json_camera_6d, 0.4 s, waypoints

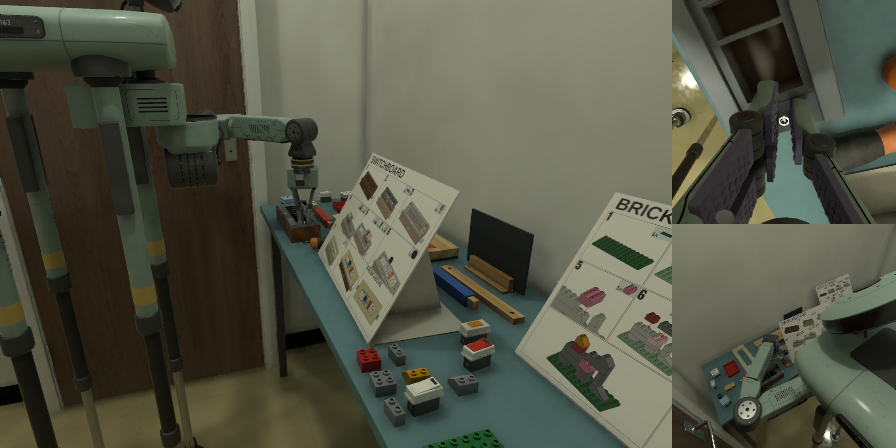R -91 -19 1180, 1 95 32, 100 0 -3, 8. Base. Camera 1184, -1 -95 -32
{"arm": {"position": [-0.091, -0.019, 1.180], "rotation": [0.032, -0.318, 0.948, 0.999, 0.002, -0.034], "gripper": 0.008}, "base": [0.000, 0.000, 0.000]}

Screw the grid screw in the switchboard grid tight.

{"arm": {"position": [-0.087, -0.018, 1.178], "rotation": [0.759, -0.213, 0.616, 0.651, 0.236, -0.721], "gripper": 0.000}, "base": [0.000, 0.000, 0.000]}
